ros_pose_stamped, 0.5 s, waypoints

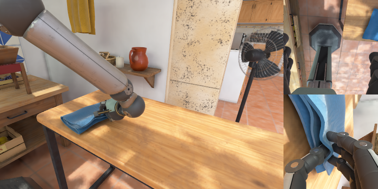R 453 -494 817, 30 83 -47, 16 44 88, 2, tips 0 -11 147, 23 1 146, 0 8 149, -23 -1 146. L 482 -63 1307, 0 0 -100, 0 -100 0, 126, tips 0 76 145, 23 -74 147, 0 -74 147, -23 -74 147. Camera 18 -933 1154, 79 47 -39, 52 -86 2
right_pose: {position: {x: 0.4531, y: -0.4937, z: 0.8175}, orientation: {x: 0.147, y: 0.844, z: 0.508, w: 0.092}}
right_gripper: {position: 0.0015}
right_thumb: {thumb_x: 0.0000, thumb_y: -0.0108, thumb_z: 0.1466}
right_index: {index_x: 0.0230, index_y: 0.0013, index_z: 0.1458}
right_middle: {middle_x: 0.0000, middle_y: 0.0084, middle_z: 0.1486}
right_ring: {ring_x: -0.0230, ring_y: -0.0008, ring_z: 0.1463}
left_pose: {position: {x: 0.4820, y: -0.0635, z: 1.3068}, orientation: {x: -1.000, y: 0.001, z: 0.001, w: 0.001}}
left_gripper: {position: 0.1261}
left_thumb: {thumb_x: 0.0000, thumb_y: 0.0757, thumb_z: 0.1449}
left_index: {index_x: 0.0230, index_y: -0.0740, index_z: 0.1466}
left_middle: {middle_x: 0.0000, middle_y: -0.0740, middle_z: 0.1466}
left_ring: {ring_x: -0.0230, ring_y: -0.0740, ring_z: 0.1466}

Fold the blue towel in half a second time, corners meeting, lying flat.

right_pose: {position: {x: 0.4538, y: -0.4902, z: 0.8216}, orientation: {x: 0.147, y: 0.844, z: 0.508, w: 0.092}}
right_gripper: {position: 0.0000}
right_thumb: {thumb_x: 0.0000, thumb_y: -0.0076, thumb_z: 0.1450}
right_index: {index_x: 0.0230, index_y: 0.0063, index_z: 0.1468}
right_middle: {middle_x: 0.0000, middle_y: 0.0060, middle_z: 0.1466}
right_ring: {ring_x: -0.0230, ring_y: 0.0056, ring_z: 0.1471}
left_pose: {position: {x: 0.4819, y: -0.0634, z: 1.3069}, orientation: {x: -1.000, y: 0.001, z: 0.001, w: 0.001}}
